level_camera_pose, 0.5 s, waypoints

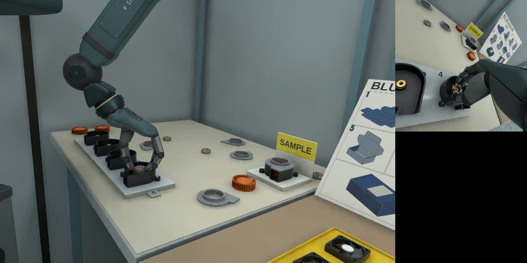R -119 240 613, 1 100 0, 100 -1 7, 27, tips 15 24 124, 24 68 125, 6 65 124. Base. Camera 286, 1 24 97, 100 -5 0
R470560403501600500600499507027t500500500i500500500m500500500 B500500500

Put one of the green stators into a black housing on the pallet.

R470558403501600500600499507030i500501500m500503501
